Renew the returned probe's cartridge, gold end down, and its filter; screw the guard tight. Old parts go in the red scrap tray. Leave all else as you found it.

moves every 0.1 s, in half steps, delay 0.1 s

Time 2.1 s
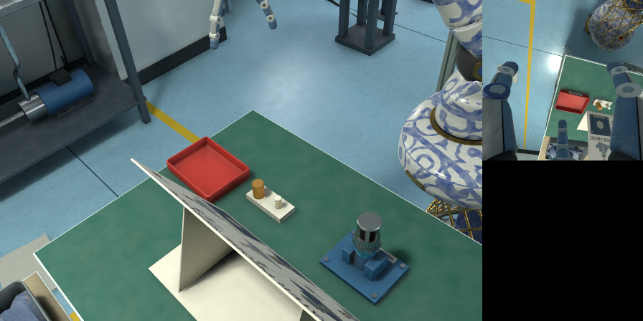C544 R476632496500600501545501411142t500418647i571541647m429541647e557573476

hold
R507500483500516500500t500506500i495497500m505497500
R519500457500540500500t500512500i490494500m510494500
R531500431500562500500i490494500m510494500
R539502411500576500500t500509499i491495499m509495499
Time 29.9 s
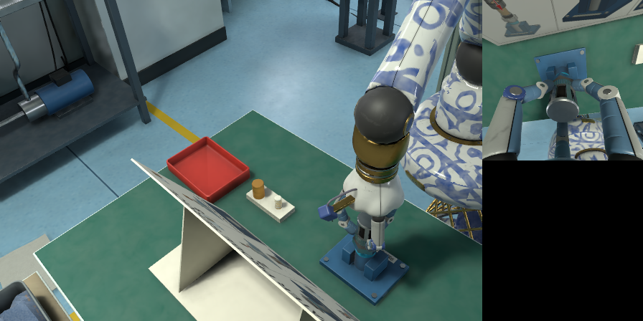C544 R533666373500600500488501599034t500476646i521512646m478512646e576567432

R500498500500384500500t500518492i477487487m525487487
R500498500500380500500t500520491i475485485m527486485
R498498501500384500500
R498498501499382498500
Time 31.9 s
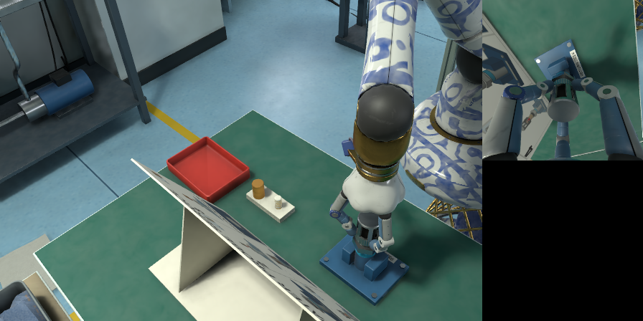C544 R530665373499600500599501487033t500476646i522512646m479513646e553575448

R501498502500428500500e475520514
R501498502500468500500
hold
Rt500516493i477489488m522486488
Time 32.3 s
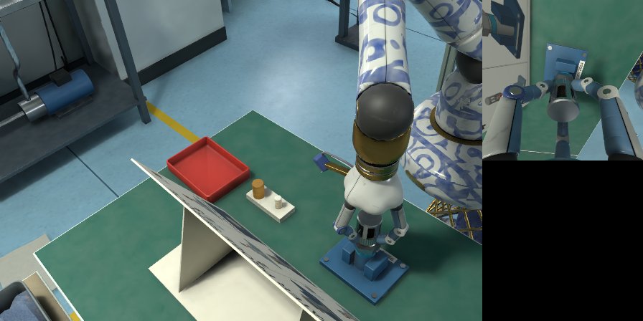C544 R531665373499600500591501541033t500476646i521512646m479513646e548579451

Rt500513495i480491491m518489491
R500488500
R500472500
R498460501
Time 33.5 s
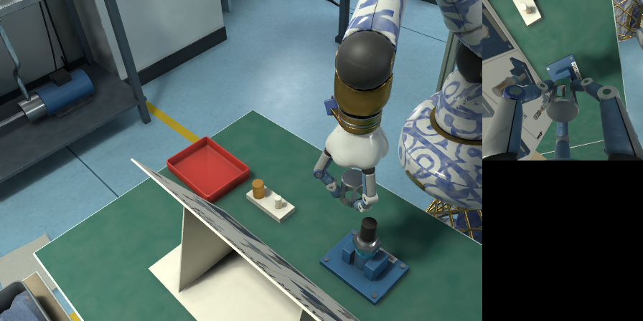C544 R524652385499600500595501469033t500476646i521512646m478512646e560569456

R474576552500604500500
R480584544501606502500e488508495
R486586533500604500500e481512487
R490582522500594500500e479514479
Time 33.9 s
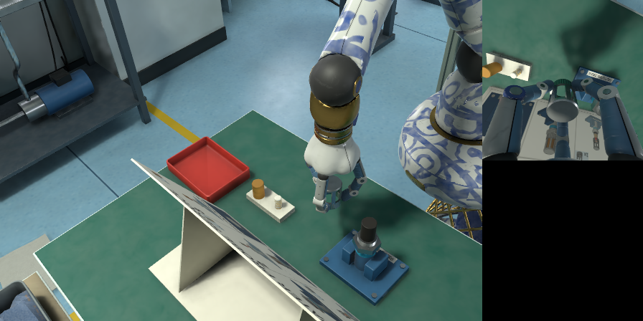C544 R517669398500600501543501410033t500476646i521512646m478512646e560569456

R494574511501584502500
R497556505501556502500
R501530502498524501500
R502516499
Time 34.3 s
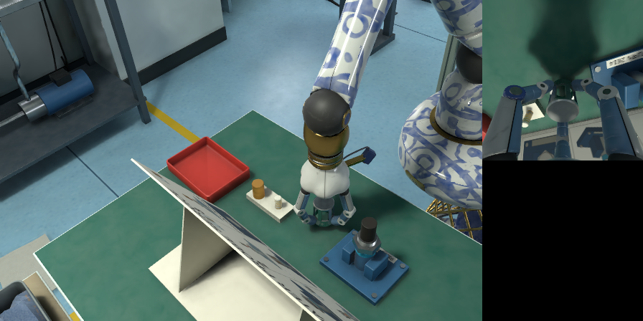C544 R516686402501600501485501401033t500476646i521512646m478512646e555573451

R499512498
R499510498
hold
hold
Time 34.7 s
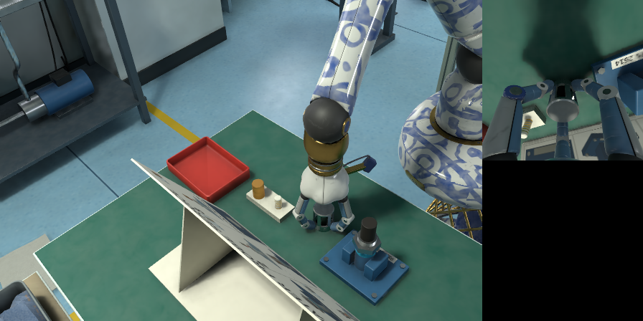C544 R516689402500600500482500402033t500476646i521512646m478512646e554574451

Rt500514494i481490491m519489491
Rt500504499i494497498m506497498
Rt500499500i501500500m499500500
Rt500499500i501501500m499501500
Rt500498500i501501500m499501500
Rt500498500i501501500m499501500
Rt500494500i506503500m495503500
Rt500492500i509505500m492505500
Ri508505500m492505500
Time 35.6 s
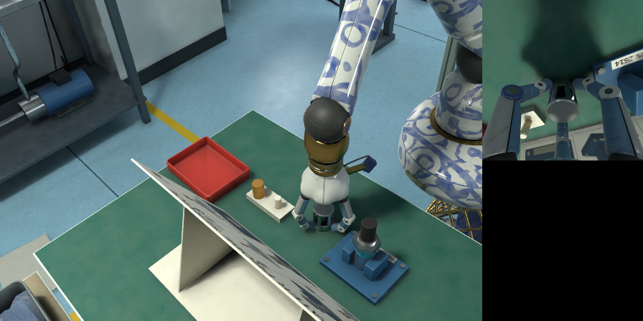C544 R516689402500600500482500402040t500472646i524514646m475514647e554574451

Ri506504500m493504500
R500496500i504503500
R500474500m497502500
R500450500i499500500m501499500
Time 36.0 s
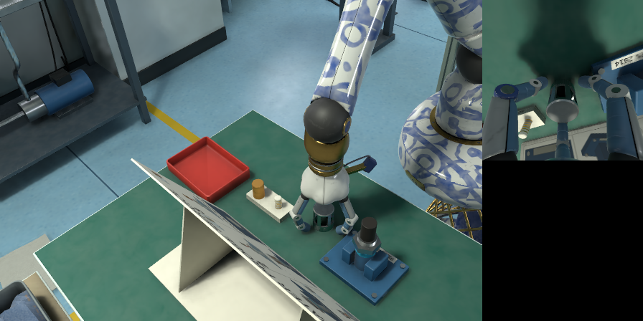C544 R516689402500600500482500402057t500465646i532519646m467519646e554573451

R501438502i498499500m503498500
R502434499502500499500t500503500m503499500
R503430492t500504500i496497500m504498500
R508426485i496497500m504498500
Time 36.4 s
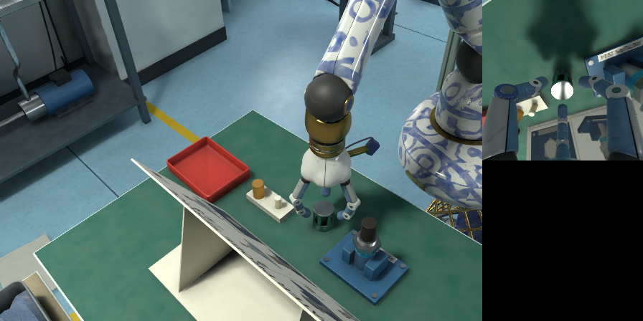C544 R517676402500600500482500402056t500466646i532519646m469518646e561569453

R518426472i496497500
R524430458t500503499i497498499m504498499
R530442443t500507498i492496497m508495497
R535454433t500501500i498499500m502499500
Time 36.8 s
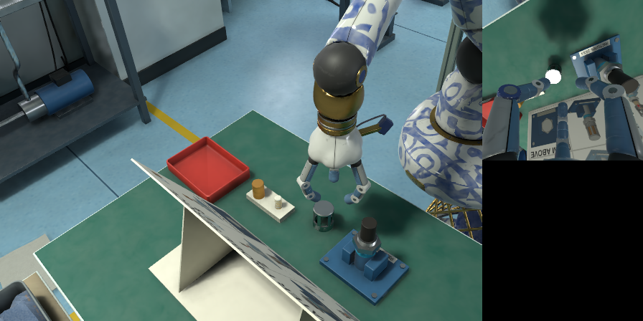C544 R520660396500600501482501402047t500469646i527516646m472516646e568565452

R536470429t500497501i501501501m499501501
R536488432
R529508445m498501501
R520524462
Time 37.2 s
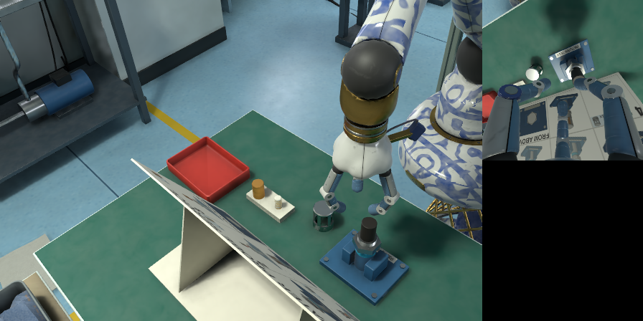C544 R528653381500600501482501402044t500470646i526515646m474515646e568566446

R510532481e482512492
R505534496
R501526502
R501516502t500503500i497499500m503498500
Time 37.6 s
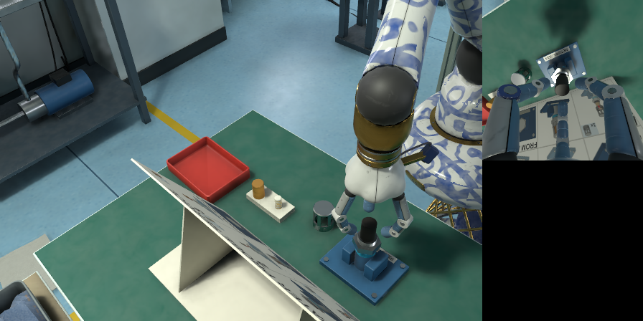C544 R531659376500600501482501402046t500469646i527515646m473516647e565569443

R500510500t500509500i493496500m508495500
R500506500t500512500i490494500m510494500
Rt500512500i490494500m510494500
Rt500502499i497498499m504498499
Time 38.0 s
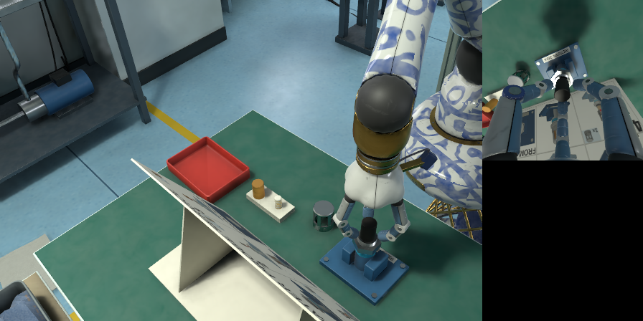C544 R531662376500600501482501402032t500476647i521513647m479512647e564569443

Rt500506497i492495496m508495496
Rt500511495i486492493m514492492
R500492500t500513495i484491492m516491491
R501462502
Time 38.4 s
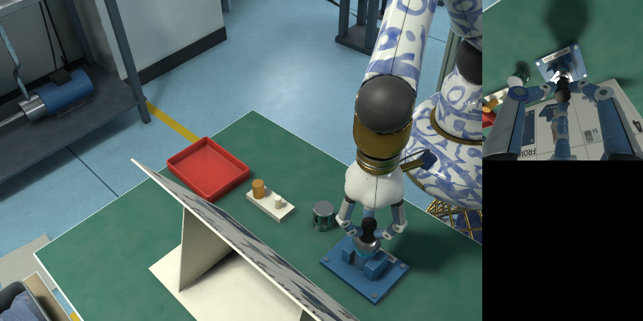C544 R531662376500600501482501402020t500482645i516509645m485509645e564569443

R497440505
R480450520
R462474536
R442492553
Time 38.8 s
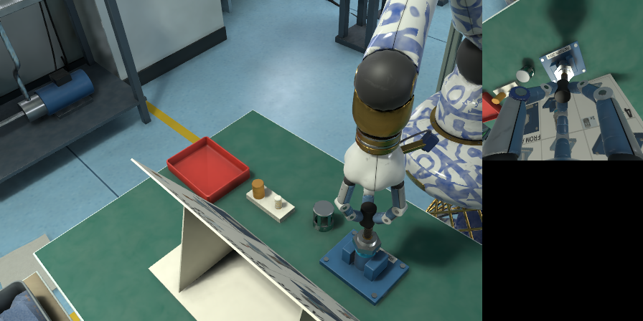C544 R530653378500600501482501402019t500482646i515509645m485508645e567567445

R429502564
R421510571
R420514572
R421514574
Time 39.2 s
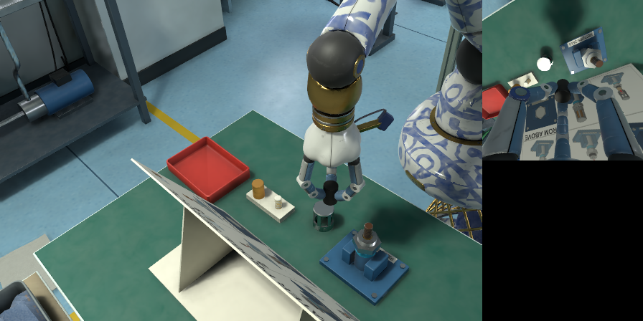C544 R515653391501600500482501402019t500482646i515509645m485508645e564568450

R422516572e465518530
R424518571
R424520571
R425522570
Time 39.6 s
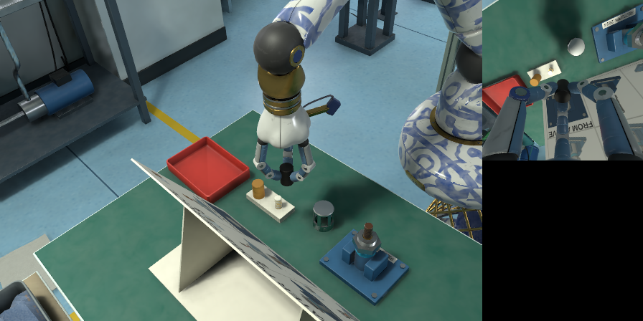C544 R497656406501600500482501402019t500482646i515509645m485508645e557571456

R424524574
R424524574
R427524571
R425528573
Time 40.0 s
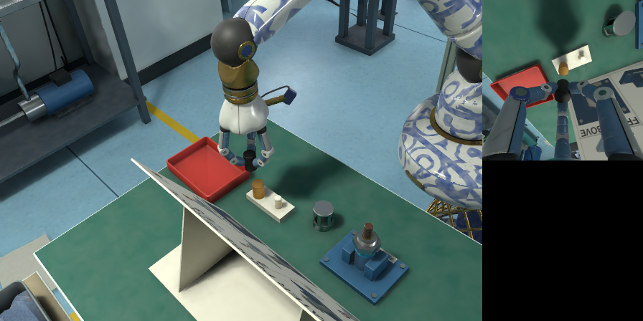C544 R480661422501600500482501402019t500482646i515509645m485508645e548578461

R425532570
R429536564
R433536560
R444534551
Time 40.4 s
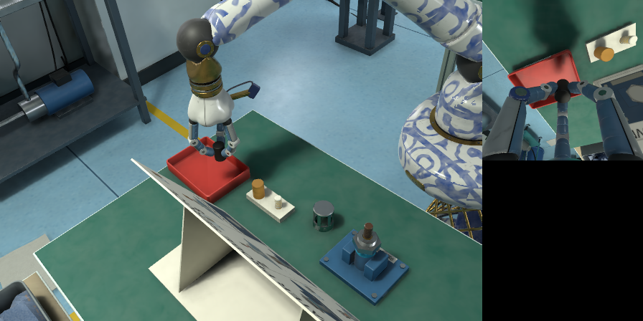C544 R464669437501600500482501402019t500482646i515509645m485508645e538589465

R459528538
R477514520m515493493
hold
hold
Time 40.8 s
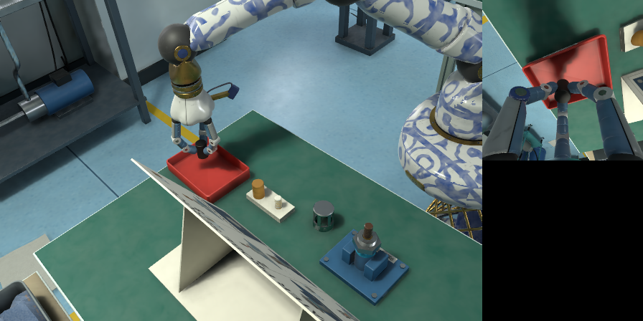C544 R454674446501600500482501402019t500482646i515509645m485508645e531598467

hold
hold
R500504500
R506526500
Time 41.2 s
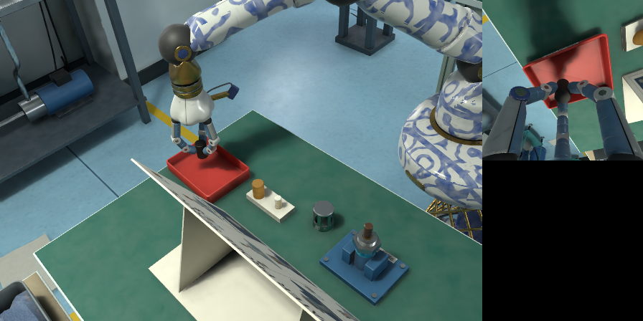C544 R454674446500600501482501402019t500483646i515509645m485509646e532598467

R510546502
R507538502e498508513
R502518499
R500512500
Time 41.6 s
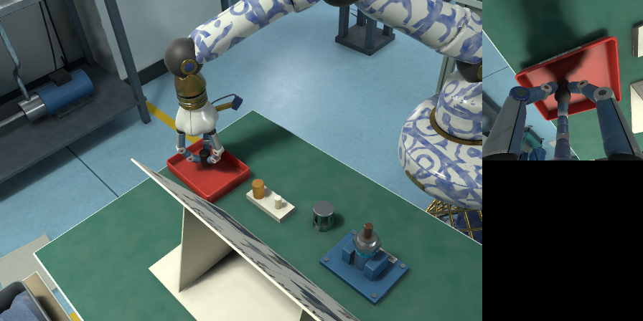C544 R455682446500600501482501402019t500483646i515509645m485509646e531599468

R500514500t500509496i489493494m512494494
R500510500t500503499i496498499m504498499
Rt500499500i501500500m499500500
Rt500499500i501501500m499501500
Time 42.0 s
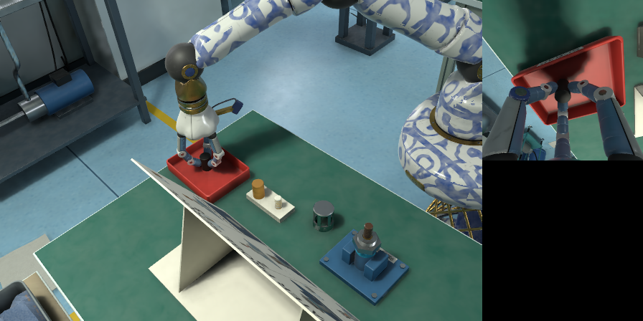C544 R455684446500600501482501402020t500482646i516509646m485509646e530600469

Rt500498500i501501500m499501500
Rt500498500i502501500m498501500
Rt500494500i505503500m494503500
Rt500494500i505503500m494503500
Rm495503500
Ri503501500
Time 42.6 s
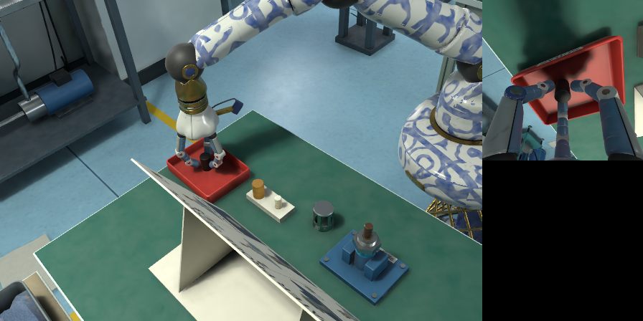C544 R455684446500600501482501402032t500476646i520512646m479512646e530600469

R500494500
R501474502t500499500
R506452498t500502500i498499500m502499500
R518436487t500501500m503498499
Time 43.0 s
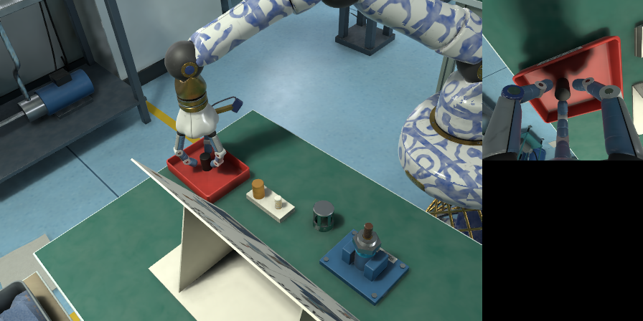C544 R455682446500600501482501402037t500474646i523513646m477513646e531599469

R532432473t500505498i493496497m508495497
R550438457t500499500i501500500m500500501
R562448444t500504499i495497498m505497498
R568456435t500499502i502501502m498501502
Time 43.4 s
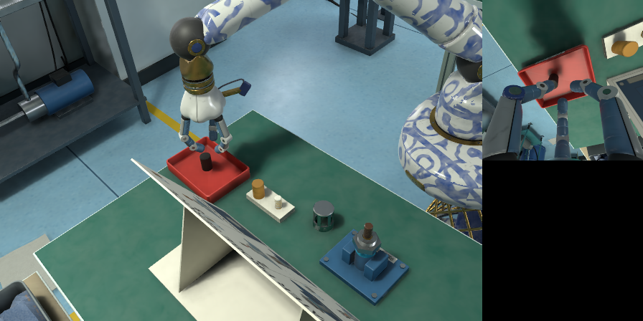C544 R462668440500600501482501402028t500477645i519511645m482510645e538589467

R570464431t500501500i498499500m503499499
R572470427t500505498i493496497m508496497
R572474427t500500501i501501501m498501501
R575478425e535470480
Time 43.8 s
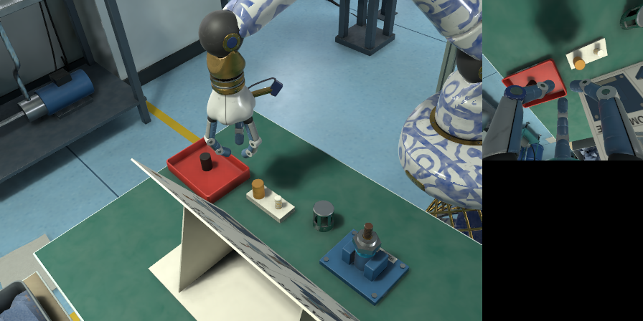C544 R478660426500600501482501402025t500478645i518510645m484510645e548578462

R576484426t500497502
R575488427
R575490427
R576492429
